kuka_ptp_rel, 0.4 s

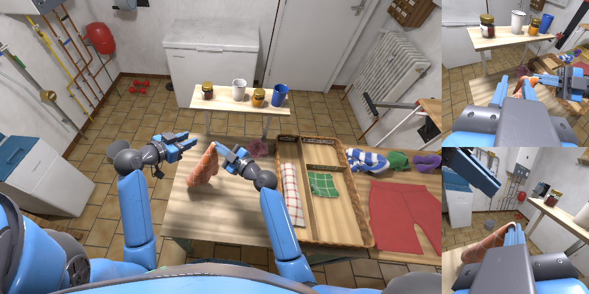R joints -20 -5 113 50 -39 -79, 524 62 335, 65 75 -13, 69 -51 51, 2. L joints 13 -5 136 43 -79 -35, 508 159 387, 75 -52 -42, -57 -82 0, 32. Torso joints 801. Base. Head 6 54. Camera 103 7 917, 58 6 -81, 10 -99 0

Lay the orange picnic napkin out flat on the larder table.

R: PTP_REL {A1 -0.10, A2 0.02, A3 -0.07, A4 -0.04, A5 0.11, A6 0.01}
R: GRIP(2.9)
L: PTP_REL {A1 2.99, A2 -1.17, A3 2.06, A4 2.14, A5 -2.18, A6 -1.01}
